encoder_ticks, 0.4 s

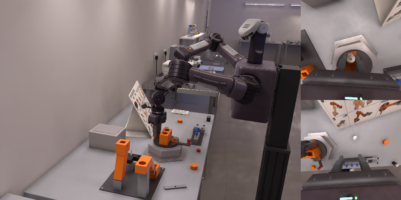R joints 125 23 -118 100 -72 29 -23, 486 -98 1043, 0 0 -100, 10 -99 0, 46. L joints 108 27 -123 95 -64 13 -38, 503 134 903, 0 0 -100, -25 -97 0, 26. Torso joints 729. Base. Camera 43 1473 1525, 34 -90 -29, -93 -36 4
3475,2315,702,3180,1230,2381,1786,46,3272,2352,653,3128,1319,2201,1620,26,729,0,0,2048

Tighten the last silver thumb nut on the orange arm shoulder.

3474,2315,702,3181,1231,2380,1786,46,3301,2335,608,3137,1359,2220,1332,41,730,0,0,2048
